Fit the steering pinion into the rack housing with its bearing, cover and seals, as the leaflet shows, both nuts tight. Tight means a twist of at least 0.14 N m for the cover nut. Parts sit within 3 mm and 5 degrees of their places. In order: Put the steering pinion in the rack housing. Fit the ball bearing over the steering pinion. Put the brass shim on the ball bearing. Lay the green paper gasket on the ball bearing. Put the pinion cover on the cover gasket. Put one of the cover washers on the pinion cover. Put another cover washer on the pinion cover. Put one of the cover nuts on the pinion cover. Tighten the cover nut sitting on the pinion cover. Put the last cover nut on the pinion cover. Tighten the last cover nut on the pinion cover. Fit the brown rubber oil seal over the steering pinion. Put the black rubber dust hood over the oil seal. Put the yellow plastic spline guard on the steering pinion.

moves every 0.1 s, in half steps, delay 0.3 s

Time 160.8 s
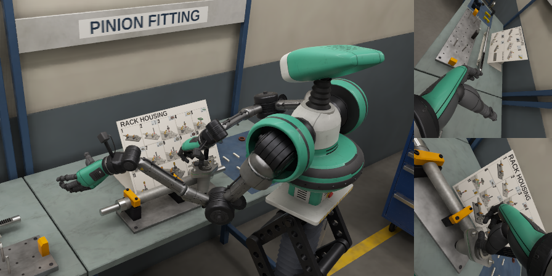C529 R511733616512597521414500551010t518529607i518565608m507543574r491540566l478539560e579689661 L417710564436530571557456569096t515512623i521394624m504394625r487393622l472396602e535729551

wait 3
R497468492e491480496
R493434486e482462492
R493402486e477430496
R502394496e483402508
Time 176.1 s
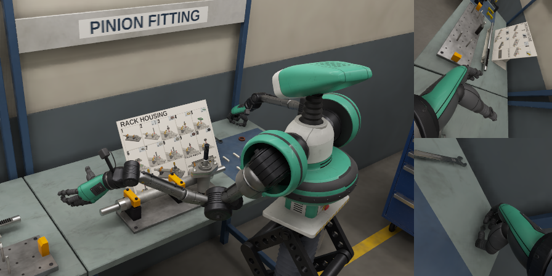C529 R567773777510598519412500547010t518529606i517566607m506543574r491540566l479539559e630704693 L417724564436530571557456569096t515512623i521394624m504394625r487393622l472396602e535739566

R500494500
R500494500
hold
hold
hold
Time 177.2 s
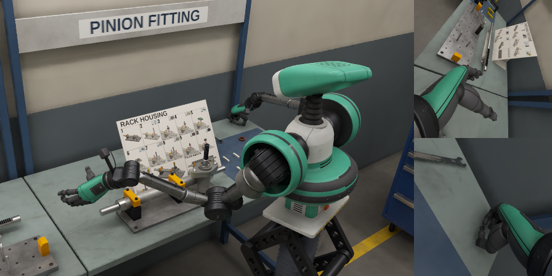C529 R566773777510598519412500547005t518532607i518561608m506543574r491540566l479539559e630704693 L417724564436530571557456569096t515512623i521394624m504394625r487393622l472396602e535739566

Rt500500499i500498498
Rt500502498i501497497m500500498r499500498l500500498
Rm501500497r500500497
Rt501505498i501495498l500500497
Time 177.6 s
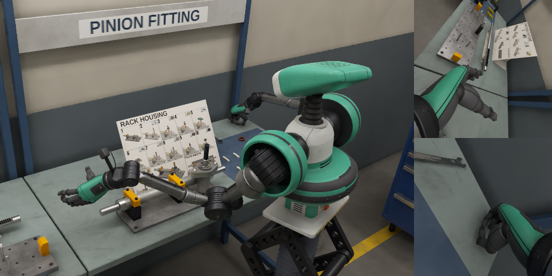C529 R566772777510598519412500547002t518533607i518557609m506543574r491540566l479539559e630704693 L417724564436530571557456569096t515512623i521394624m504394625r487393622l472396602e535739566

Ri501494497m500500497r500500497
Rt500506498i501493497m500500497r500500497l501501498
Rt500506497m500500497l501501498
Rt500507497i501492496m500500497r500500497l501501498 L498500495
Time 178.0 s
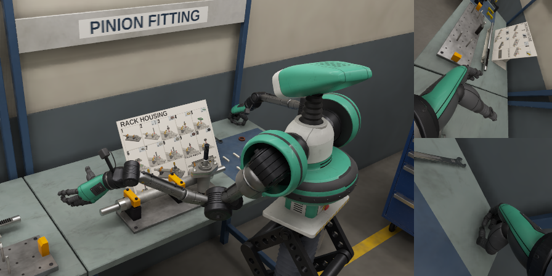C529 R566772777510598518412500547002t518534606i519557608m507543571r490540563l479539557e631704693 L417724564436530571557456569096t515512623i521394624m504394625r487393622l472396602e535739566

R502494501 L492508470492498499500e492512464
R502490501m500500497r500501497l500500498 L484516442485494495500e484520425
R501482498 L478522418478492495500e479524392
R500476496m500500497l500500498 L475524405476492494500e478518378
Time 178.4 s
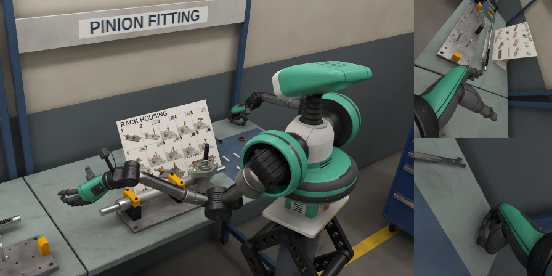C529 R566772777510598518412500547002t518534607i519557609m507543568r490540560l479540555e630704693 L416724564436530571557456569096t515512623i521394624m504394625r487393622l472396602e535739566

R501460494 L478524409476492494500e481508391
R502444486m500501498r499501499l500501499 L482520424481492494500e486498428
R505440454500498500500 L489510456488496497500
R511446422
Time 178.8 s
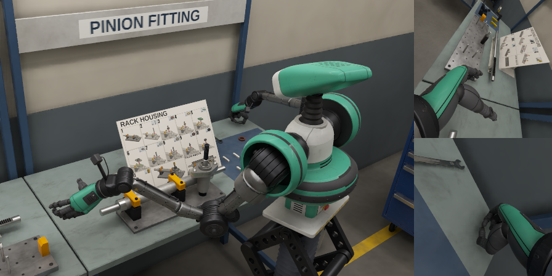C529 R567770777510598518412500547002t518533607i518557609m507543565r491541557l479540553e633703693 L412728549434541563552464577096t515512623i521394624m504394625r487393622l472396602e531743548

R516454395500496500500m500501499r500501499l500501499
R514458386
R510460381498496499500
R505462382
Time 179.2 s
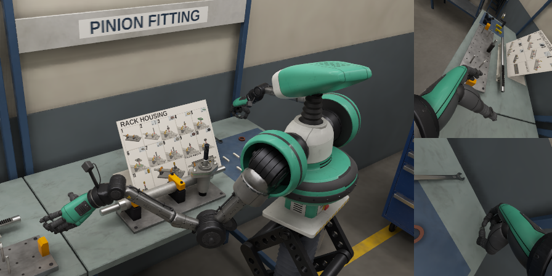C529 R567759769510598519411500546002t517533607i518557609m507544563r490542557l478541552e646697694 L409732539434548557549470582096t515512623i521394624m504394625r487393622l472396602e528743538

R497462385498498499500 L498500499
R490462386498498499500
R481460386498496499500
R474462387
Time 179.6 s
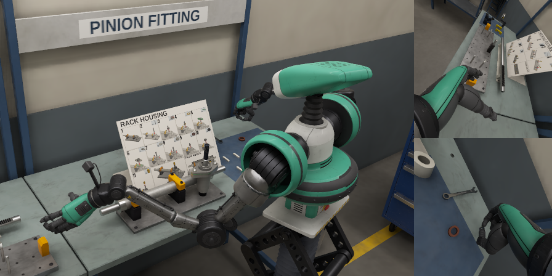C529 R569750746509597520410499544003t517533607i518557609m506545562r490542556l478542551e662690691 L409731538434548557549470582096t515512623i521394624m504394625r487393622l472396602e528743538

R469462389498496499500
R464462390
R462462391501496498500
R457464391e452518518
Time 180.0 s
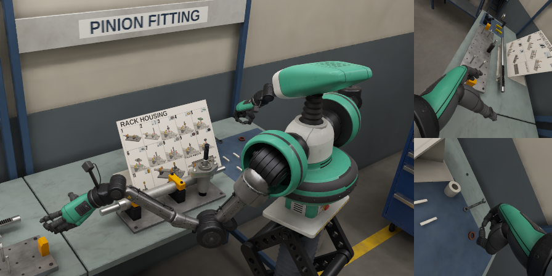C529 R566743723509597520409499543003t517533607i518557609m506545562r490542556l478542551e667687689 L409731538434548557549470582096t515512623i521394624m504394625r487393622l472396602e528743538

R454464394501496498500e438518520
R453464395
R451466395
R451464395500498500500
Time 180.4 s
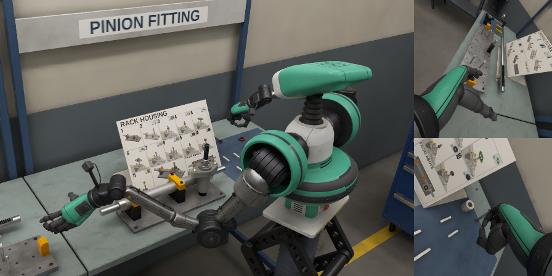C529 R558735701509597521409499540003t517533607i518557609m506545562r490542556l478542551e661689692 L409731538434548557549470582096t515512623i521394624m504394625r487393622l472396602e528743538

R449464394500496500500
R448464396500496500500
R448466396e376504488
R450466396501496498500e376494479
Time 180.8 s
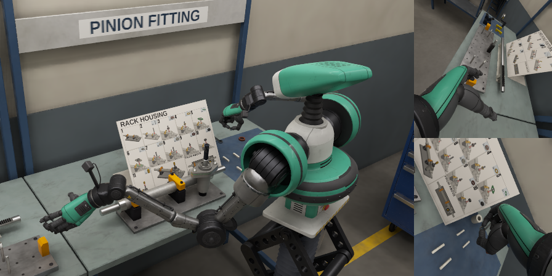C529 R549729682509597521408500539003t517533607i518557609m506545562r490542556l478542551e643694695 L409731538433548557549470582096t515512623i521394624m504394625r487393622l472396602e528743538

R450464396
R451464395500496500500e380478459
R449464394e389446459
R449464394500496500500e400418455
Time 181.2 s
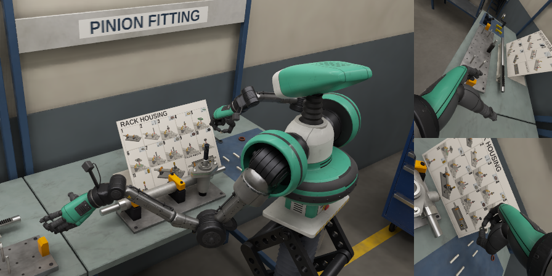C529 R537721659508597522407500537003t517533607i518557609m506545562r490542556l478542551e618696693 L409731538433548557549470582096t515512623i521394624m504394625r487393622l472396602e528743538

R450464396e410404446
R450464396500496500500e419402435
R451468395e429400424
R452476397e438418419
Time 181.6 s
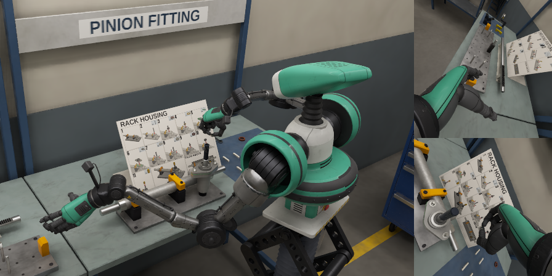C529 R526714638508597523406500535003t517533607i518557609m506545562r490542556l478542551e595686685 L409732538434548557549470582096t515512623i521394624m504394625r487393622l472396602e528743538

R463514422499498502500e453466435
R476562452e470514465
R490592482497498501500
R499598502
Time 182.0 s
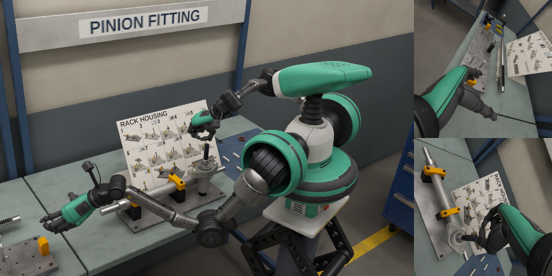C529 R516707617508597523406500534003t517533607i518557609m506545562r490542556l478542551e580667670 L409731538433548557549470582096t515512623i521394624m504394625r487393622l472396602e528743538

R506584511
R506562511
R503534508500500500500
hold
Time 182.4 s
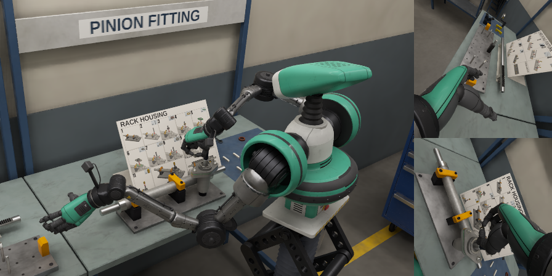C529 R512723611508597523405500533003t517533607i518557609m506545562r490542556l478542551e575672666 L409732538434548557549470582096t515512623i521394624m504394625r487393622l472396602e528743538

Rt501507496i501493497r500501500
hold
hold
hold
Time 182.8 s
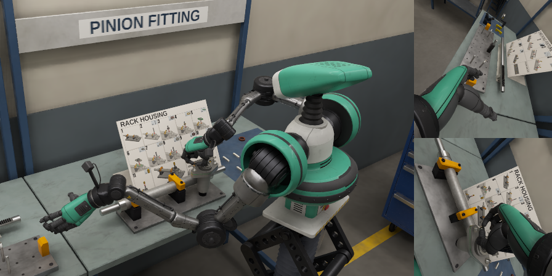C529 R513732613508597523405500533003t517533607i518557609m506545562r490542556l478542551e576676667 L409732538434548557549470582096t515512623i521394624m504394625r487393622l472396602e528743538

hold
hold
R501502498
R501504498
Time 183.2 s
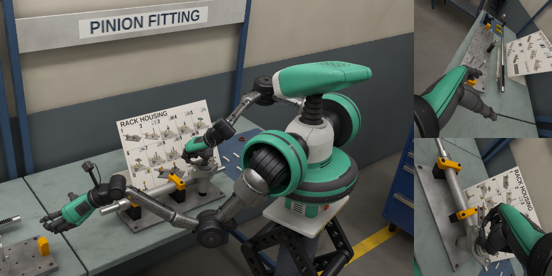C529 R513731613508597523405500533002t518533607i518557609m506545562r490543556l478542551e576676667 L409732538434548557549470582096t515512623i521394624m504394625r487393622l472396602e528743538

R501508498
R500508500
R500510500
R500512500
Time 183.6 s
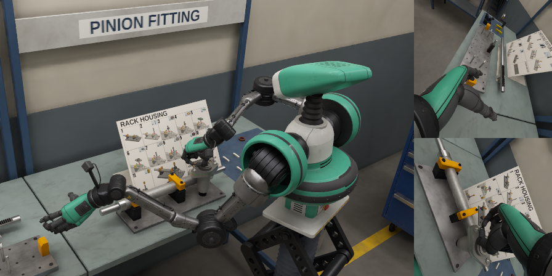C529 R513732613508597523405500533002t518533607i518557609m506545562r490543556l478542551e576677667 L409732538434548557549470582096t515512623i521394624m504394625r487393622l472396602e528743538

R502514501
R502514501
hold
hold
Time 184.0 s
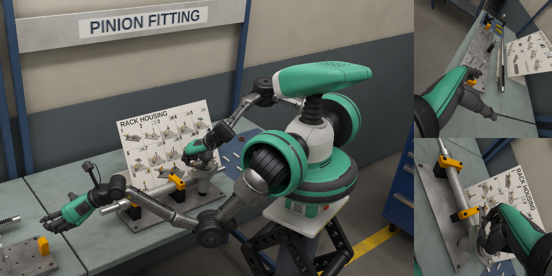C529 R513734612508597523405500533002t518534607i518557609m506545562r490543556l478542551e576678667 L409732538434548557549470582096t515512623i521394624m504394625r487393622l472396602e528743538

Ri502493496
Rt500501500
Ri501493496
Rt499499501i500495497m500500501r500500501l500500501
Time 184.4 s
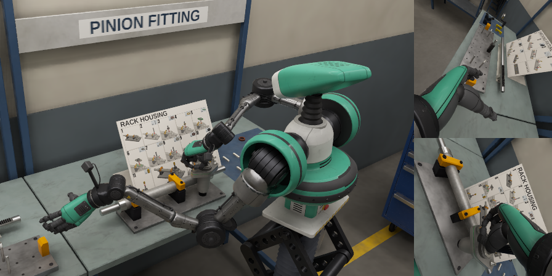C529 R512736613508597523406500533000t518540603i519555608m506545562r490543556l478542551e576679667 L409732539434548557549470582096t515512623i521394624m504394625r487393622l472396602e528743538

Rt499495502i499500498m500499505r500498503
R506502496t499491503i499507499m500497508r500497506l501498504
Rt500490504i499509500m500499510r500498508l501497507
Ri499509501r500499507
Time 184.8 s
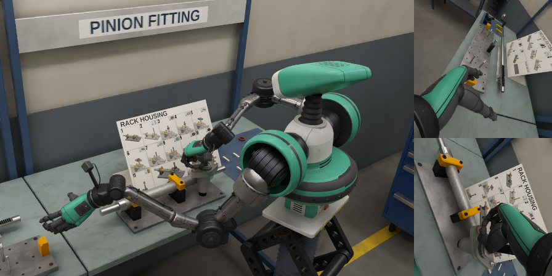C529 R512736613508597523406500533000t518540604i519555608m506545562r490543556l478542551e576679667 L409732538434548557549470582096t515512623i521394624m504394625r487393622l472396602e528743538

Rt500496501i499504501
Rt500499499i500501500m500500502l500500502
hold
hold
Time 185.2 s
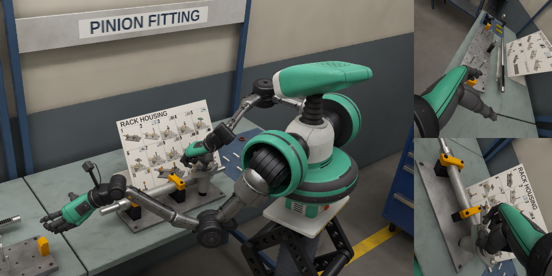C529 R513736612508597523405500533008t518531607i518563608m507543572r490540564l479539557e576679667 L409731538434548557549470582096t515512623i521394624m504394625r487393622l472396602e528743538

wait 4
R501502503503500499500
R503502503
R502502501503500499500
hold
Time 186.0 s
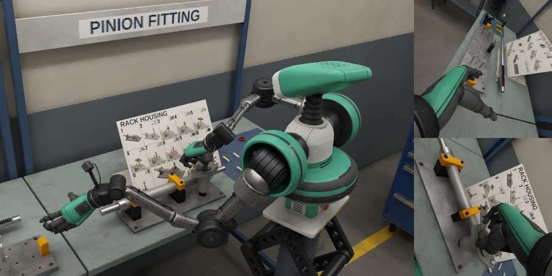C529 R513736612508597523405500533009t518530607i518565608m507543574r490540566l479539559e576679667 L409732538434548557549470582096t515512623i521394624m504394625r487393622l472396602e528743538

R500500500
hold
hold
Rt500505500i501495500
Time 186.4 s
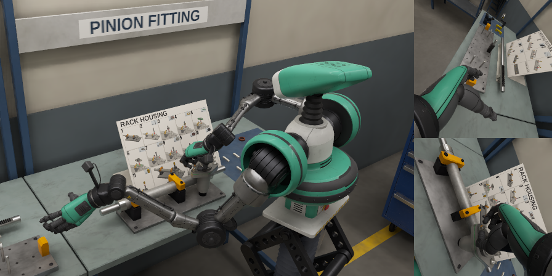C529 R513737613509597525405500533009t518530607i518565608m507543574r490540566l479539559e575679667 L409732538434548557549470582096t515512623i521394624m504394625r487393622l472396602e528743538

hold
Ri500495500
Ri500495500
Rt500496500i500495500
Rt500497499i500499499
Rt500500499i500498498m500500499r500500499
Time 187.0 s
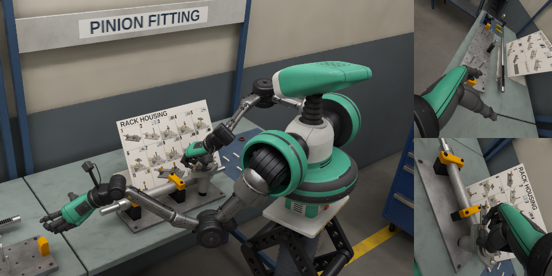C529 R513737613509597525405500533003t518534607i519560608m507543574r490540566l479539559e575679667 L409732538434548557549470582096t515512623i521394624m504394625r487393622l472396602e528743538

Rt500505498i501496497m500500497r500500497l501500497
Rt500506498i501495497
Rm500500497r500500497
Rt500505498i501493497m500500497r500500497l501500498
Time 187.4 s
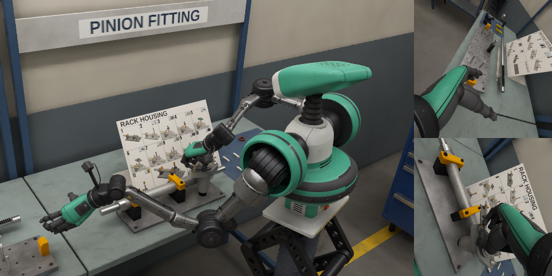C529 R513737613509597525405500533003t518532606i518558608m507543574r490540565l479539559e575679667 L409732538434548557549470582096t515512623i521394624m504394625r487393622l472396602e528743538

Rt501504498m500500497l500500498
Rm500500497r500500497l500500498
Rm500500497r500500497l500500498
Rm500500497l500501498
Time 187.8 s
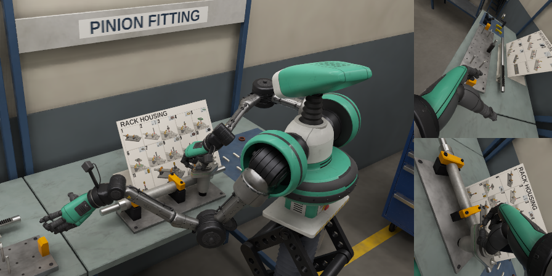C529 R513737613509597525405500533002t517534605i518558608m507543570r490540561l479539556e575679667 L409732538434548557549470582096t515512623i521394624m504394625r487393622l472396602e528743538

hold
Rm500500497r499501498l500501498
R503500499500502500500e500492500
R503500499500512500500
R503502499500522500500m500501499r500502499l500501499
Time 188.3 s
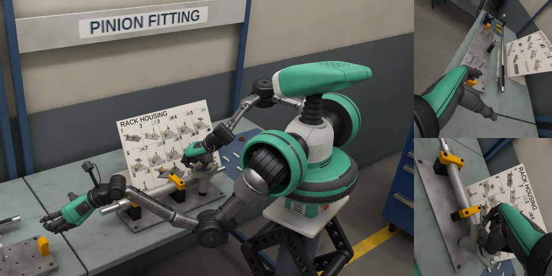C529 R513736613509597525405500533001t518534605i518558608m507543566r491540558l479540553e575679667 L409732538434548557549470582096t515512623i521394624m504394625r487393622l472396602e528743538

R503502499500530500500
R503502499500530500500
R503502499500530500500
R503502499500528500500
